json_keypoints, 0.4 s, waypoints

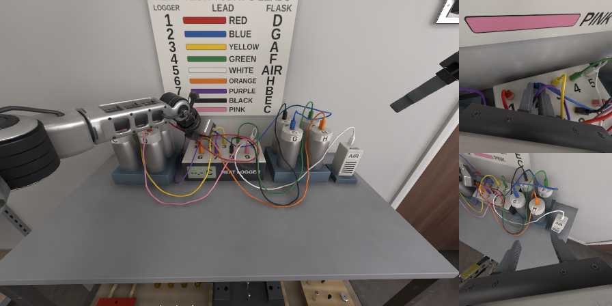R 470 -379 1096, 48 31 -82, 55 -83 0, 60. L 704 47 911, 61 -34 -72, -49 -87 0, 11. Base. Head -3 31. Camera 129 -4 1192, 85 -4 -52, -4 -100 0
{"right": {"points": [412.4, -416.5, 1194.9, 447.7, -345.7, 1096.2, 491.7, -412.4, 1096.5]}, "left": {"points": [631.4, 87.5, 996.9, 696.9, 33.1, 910.9, 712.0, 59.9, 911.0]}, "base": [0.0, 0.0, 0.000], "head": [-0.044, 0.550]}

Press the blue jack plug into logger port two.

{"right": {"points": [412.7, -416.8, 1194.6, 448.0, -345.9, 1095.9, 492.0, -412.6, 1096.1]}, "left": {"points": [632.1, 86.8, 995.4, 693.1, 25.7, 909.0, 715.8, 65.5, 909.0]}, "head": [-0.042, 0.551]}
